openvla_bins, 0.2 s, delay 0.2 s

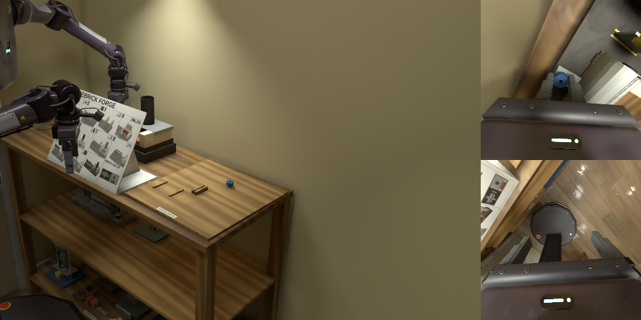R -503 2 1354, -6 91 41, 21 41 -89, 110. L -548 -198 2055, -6 91 41, -21 39 -90, 25. Base. Camera 776, 6 -91 -41

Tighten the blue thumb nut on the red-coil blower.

128 128 128 128 128 128 255 128 128 128 123 202 161 84 128 128 128
